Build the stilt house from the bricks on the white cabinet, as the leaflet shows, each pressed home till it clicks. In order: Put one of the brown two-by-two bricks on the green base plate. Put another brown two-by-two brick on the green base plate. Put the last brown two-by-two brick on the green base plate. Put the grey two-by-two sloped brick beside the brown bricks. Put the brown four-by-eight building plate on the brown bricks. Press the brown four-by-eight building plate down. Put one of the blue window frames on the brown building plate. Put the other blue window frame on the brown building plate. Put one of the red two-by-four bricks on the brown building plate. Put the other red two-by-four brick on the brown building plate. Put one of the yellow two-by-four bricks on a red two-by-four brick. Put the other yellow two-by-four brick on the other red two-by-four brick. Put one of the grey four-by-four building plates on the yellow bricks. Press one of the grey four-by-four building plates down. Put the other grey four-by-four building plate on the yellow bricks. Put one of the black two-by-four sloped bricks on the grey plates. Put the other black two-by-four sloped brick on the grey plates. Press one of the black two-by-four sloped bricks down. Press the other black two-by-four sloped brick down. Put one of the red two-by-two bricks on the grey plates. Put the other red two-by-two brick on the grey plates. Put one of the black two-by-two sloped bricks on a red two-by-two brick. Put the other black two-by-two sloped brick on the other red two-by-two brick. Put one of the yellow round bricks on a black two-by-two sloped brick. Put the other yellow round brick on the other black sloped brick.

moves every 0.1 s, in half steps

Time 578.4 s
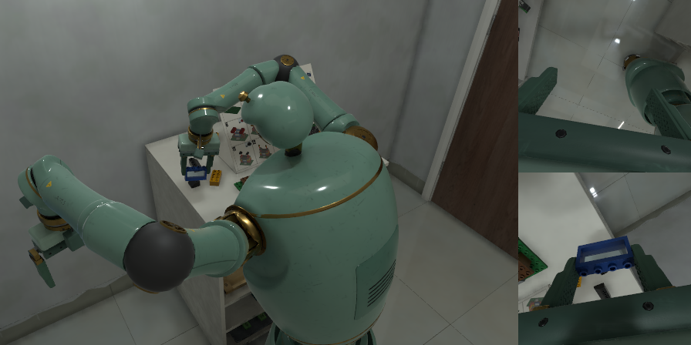C537 R460696507483598508406486469063e524631547 L417670394500600500568500573110e472609348

B494460515
B493452518
B491446520
B491441521
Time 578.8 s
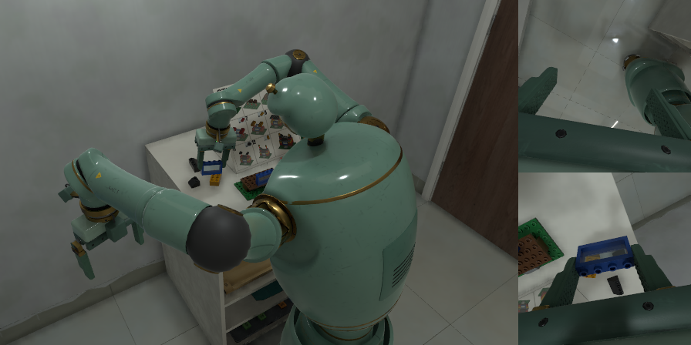C537 R472696515483598507408486464063e533631557 L435670400500600500564500577110e491609357

B490436523
B490434524
B490434524
B490435524
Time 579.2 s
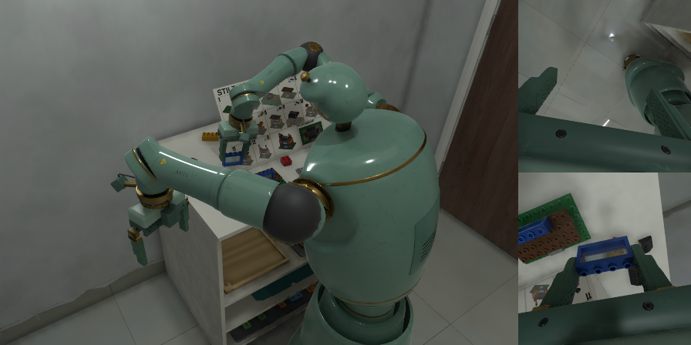C537 R487696526482598505410486458063e545631573 L458670409500600500558500581110e516609370

B490437523
B491441522
B492446520
B493452517
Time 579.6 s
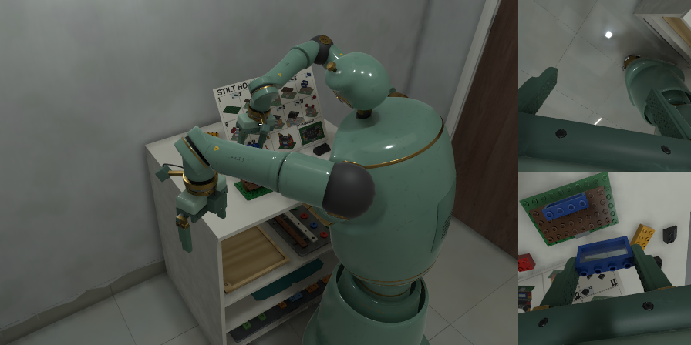C537 R500696537482598504413486452063e555631588 L478670419500600500553500585110e540609383

B494460514
B495469511
B496479508
B498488504
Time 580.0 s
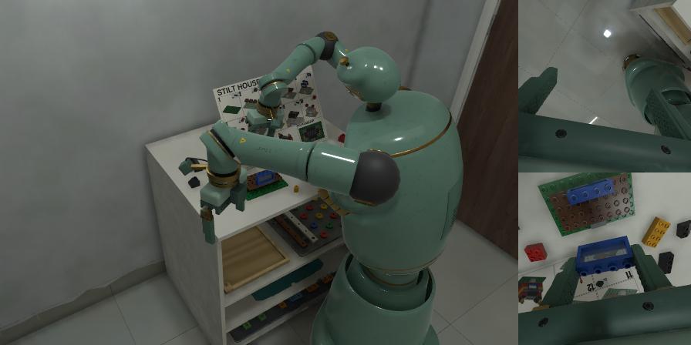C537 R506696543481598504415486450063e560631596 L487670424500600500551500586110e552609391

hold
hold
hold
hold
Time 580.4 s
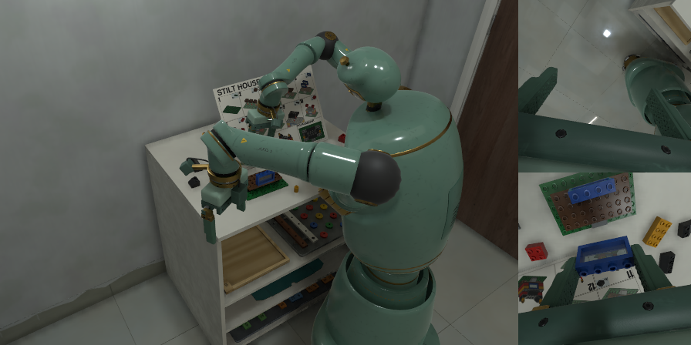C537 R506696543482598504415486450063e561631597 L488670424500600500551500586110e553609392

hold
hold
R500514496
R500528491
R501534493
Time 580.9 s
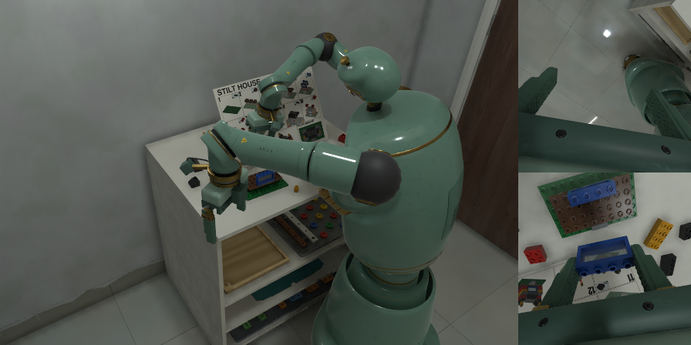C537 R506699543482598504415486450063e560633597 L488670424500600500551500586110e552609392

R501528497
R500516500
R500506500
hold
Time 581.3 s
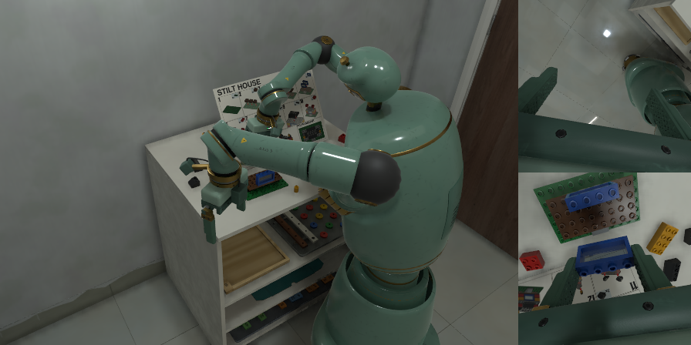C537 R506703542482598504415486450063e559635597 L488670424500600500551500586110e552609392

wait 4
R503498501
hold
hold
hold
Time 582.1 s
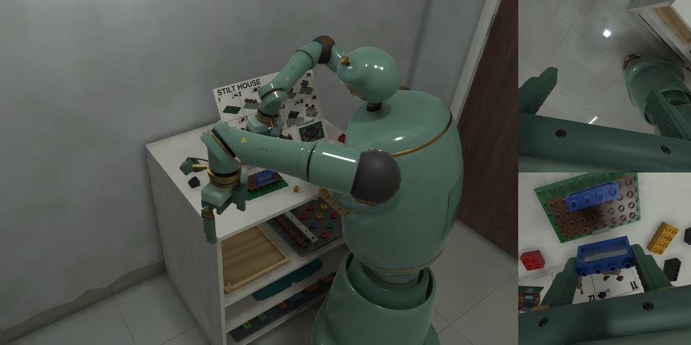C537 R506703542482598504415486450063e559635597 L488670424500600500551500586110e552609392

R504516498
R504534498
R502542499
R501540497
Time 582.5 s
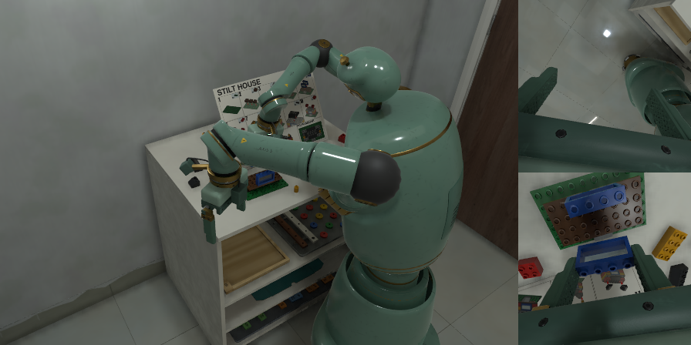C537 R506709542482598504415486450063e558638597 L488670424500600500551500586110e552609392

R500532496
R501526493
R500518496
R499512498
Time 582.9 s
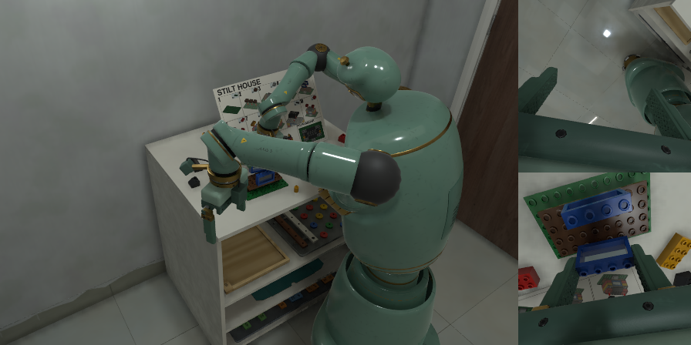C537 R506715541482598504415486450063e556642597 L488670424500600500551500586110e552609392

R500506500
R502502499
R498500496
R495500494
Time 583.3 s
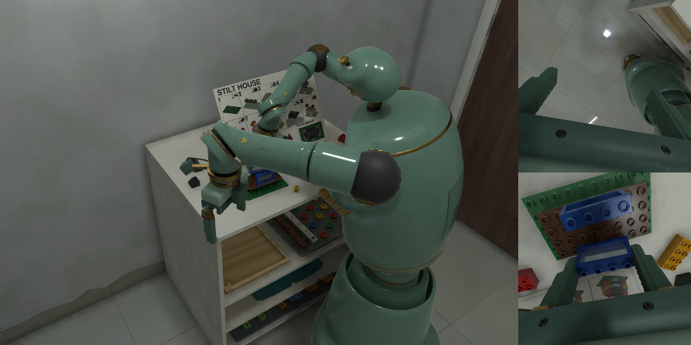C537 R506716541482598504415486450063e556642596 L488670424500600500551500586110e552609392

R498500490
R502500490
R501502493504500500500
R501504493510500498500
